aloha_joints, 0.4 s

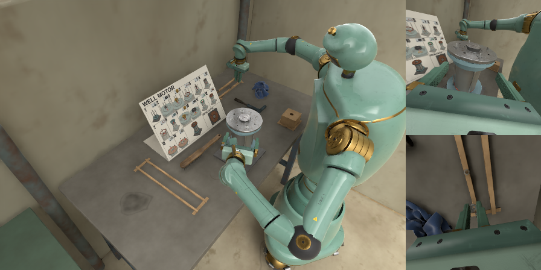R joints 78 66 -78 65 -123 94 -93, 508 -548 38, 0 0 -100, 90 -44 0, 15. L joints 36 58 -36 116 152 -61 122, 407 119 199, -3 -99 -14, -100 3 0, 108. Torso joints 280. Base. Camera 374 871 952, 18 -69 -70, -97 -24 -1
[0.625, 1.009, -0.635, 2.029, 2.661, -1.072, 2.122, 0.98, 1.354, 1.144, -1.360, 1.136, -2.149, 1.647, -1.627, 0.14, 0.280, 0.000, 0.000, 0.000]

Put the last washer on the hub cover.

[0.624, 1.009, -0.635, 2.029, 2.661, -1.071, 2.121, 0.98, 1.434, 1.300, -1.355, 1.463, -2.202, 1.792, -1.526, 0.11, 0.280, 0.000, 0.000, 0.000]
